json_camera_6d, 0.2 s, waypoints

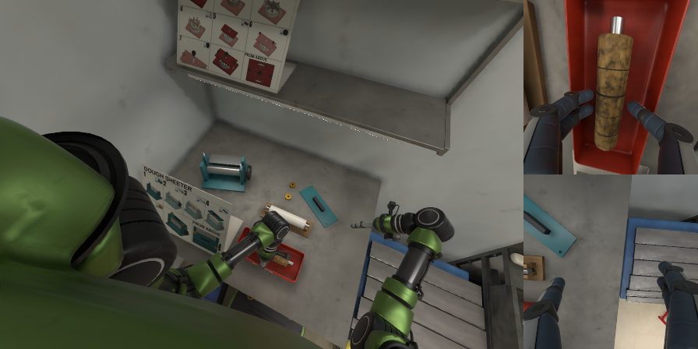R 427 213 819, 8 40 91, 96 22 -17, 126, tips 0 -75 146, 12 74 147, -12 74 147. L 30 322 891, 7 42 90, -42 83 -36, 47, tips 0 32 145, 12 -32 147, -12 -32 147. Base. Head 26 57. Camera 1834, 0 -54 -84
{"right": {"position": [0.427, 0.213, 0.819], "rotation": [0.266, -0.891, 0.367, 0.961, 0.215, -0.174], "gripper": 0.126, "thumb": [0.000, -0.075, 0.146], "index": [0.012, 0.074, 0.147], "middle": [-0.012, 0.074, 0.147]}, "left": {"position": [0.030, 0.322, 0.891], "rotation": [0.906, 0.355, -0.232, -0.419, 0.833, -0.361], "gripper": 0.047, "thumb": [0.000, 0.032, 0.145], "index": [0.012, -0.032, 0.147], "middle": [-0.012, -0.032, 0.147]}, "base": [0.000, 0.000, 0.000], "head": [0.451, 0.999]}

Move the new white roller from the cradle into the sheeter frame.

{"right": {"position": [0.427, 0.213, 0.819], "rotation": [0.266, -0.891, 0.367, 0.961, 0.215, -0.174], "gripper": 0.126, "thumb": [0.000, -0.075, 0.146], "index": [0.012, 0.074, 0.147], "middle": [-0.012, 0.074, 0.147]}, "left": {"position": [0.032, 0.309, 0.874], "rotation": [0.906, 0.354, -0.233, -0.413, 0.863, -0.290], "gripper": 0.051, "thumb": [0.000, 0.035, 0.146], "index": [0.012, -0.034, 0.147], "middle": [-0.012, -0.034, 0.147]}, "base": [0.000, 0.000, 0.000], "head": [0.448, 0.999]}
